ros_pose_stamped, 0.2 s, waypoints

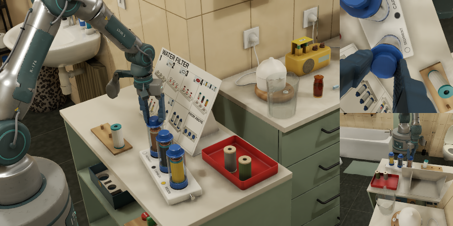R 445 334 963, 0 1 -100, -93 37 0, 37. Base. Camera 394 -1164 1838, 7 86 -50, 99 -14 -10
pose: {position: {x: 0.4452, y: 0.3341, z: 0.9626}, orientation: {x: -0.560, y: 0.828, z: 0.003, w: 0.001}}
gripper: {position: 0.0368}
base: {forward: 0.0000, left: 0.0000, turn_left: 0.000}

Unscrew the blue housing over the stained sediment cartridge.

pose: {position: {x: 0.4442, y: 0.3242, z: 0.9646}, orientation: {x: -0.761, y: 0.648, z: -0.003, w: -0.001}}
gripper: {position: 0.0273}
